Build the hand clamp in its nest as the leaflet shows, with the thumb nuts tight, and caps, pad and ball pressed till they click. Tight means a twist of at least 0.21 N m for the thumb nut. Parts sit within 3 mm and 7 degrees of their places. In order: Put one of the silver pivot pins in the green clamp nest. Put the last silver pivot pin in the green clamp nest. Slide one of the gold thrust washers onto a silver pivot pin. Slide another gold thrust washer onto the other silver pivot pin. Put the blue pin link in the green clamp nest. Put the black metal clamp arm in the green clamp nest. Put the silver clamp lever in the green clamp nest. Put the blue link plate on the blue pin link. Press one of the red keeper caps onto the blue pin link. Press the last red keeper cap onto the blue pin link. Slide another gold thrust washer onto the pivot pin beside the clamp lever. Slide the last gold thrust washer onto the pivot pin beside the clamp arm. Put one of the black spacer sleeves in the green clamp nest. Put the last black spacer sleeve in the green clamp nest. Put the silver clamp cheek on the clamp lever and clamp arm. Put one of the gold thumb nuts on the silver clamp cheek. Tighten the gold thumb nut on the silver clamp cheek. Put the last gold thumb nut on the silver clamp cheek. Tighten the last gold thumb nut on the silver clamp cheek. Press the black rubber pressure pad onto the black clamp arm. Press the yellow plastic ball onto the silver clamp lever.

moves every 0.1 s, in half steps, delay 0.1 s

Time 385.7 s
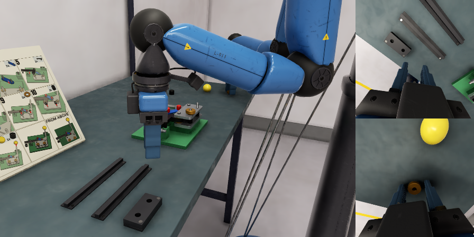C521 R565591569500600500483499599045e594527494 L490566374500600500483500599032e567526388

hold
R500498500500500500494
hold
R500500500500500500494
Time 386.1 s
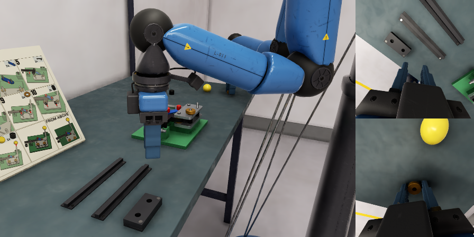C521 R565590569500600500483500599034e594527494 L490566374500600500483500599032e567526388

hold
R500500500500500500494
hold
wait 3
R502498499
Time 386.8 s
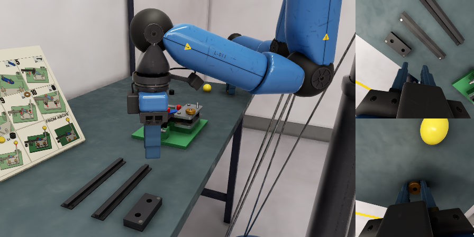C521 R565590569500600500483500599028e594527494 L490566374500600500483500599032e567526388

hold
R501494502
R501488502
R501482502
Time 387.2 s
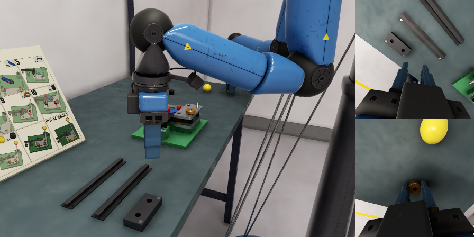C521 R566590569500600500483500599028e594527493 L490566374500600500483500599032e567526388

R501480502500498500500
R500476500500494500500
R499474498500492500500
R498470497500486500500
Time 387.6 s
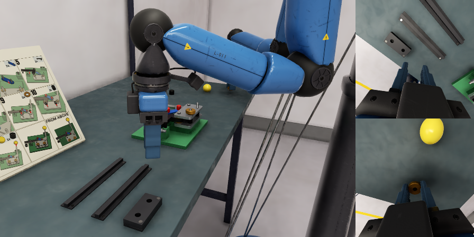C521 R566585569500600501480499598028e594527494 L490566374500600500483500599032e567526388

R496466498500480500500
R493466490499476498500
R492468481499474498500
R488472470500470500500
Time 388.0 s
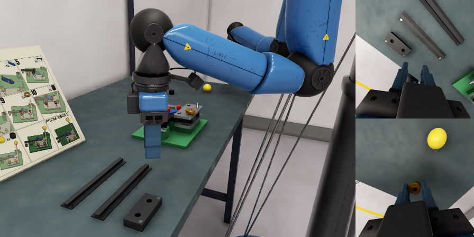C521 R565579568500600500467500594028e594527493 L490566374500600500483500599032e567526388

R483476463500468500500
R480484458498466501500
R478488455498464501500
R477490450500464500500
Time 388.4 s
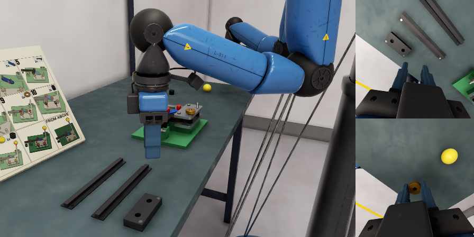C521 R561573559500600500442500582028e595527488 L490566374500600500483500599032e567526388

R477490450500464500500
R479492449498464501500
R481492448498466501500
R479490449500466500500
